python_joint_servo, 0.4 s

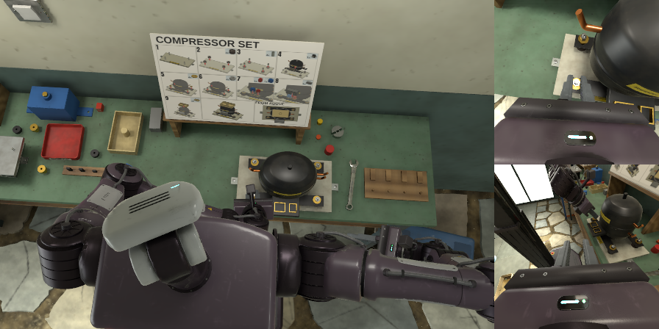R joints 21 110 -97 107 6 67 -157, 174 -368 190, 19 90 -40, 98 -21 0, 24. L joints 42 4 -113 94 17 -92 -81, 327 -103 61, 65 5 -76, 7 -100 0, 13. Torso joints 882. Base. Camera -10 -103 1339, 32 2 -95, 5 -100 0
right.servo_j([0.375, 1.926, -1.697, 1.872, 0.106, 1.164, -2.747])
right.gripper.move(0.024)
left.servo_j([0.732, 0.065, -1.972, 1.634, 0.305, -1.612, -1.420])
left.gripper.move(0.013)
torso.move(0.882)
base.move(0.000, 0.000, 0.000)

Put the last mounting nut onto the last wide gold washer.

left.servo_j([0.775, 0.117, -2.007, 1.694, 0.261, -1.514, -1.459])
left.gripper.move(0.010)
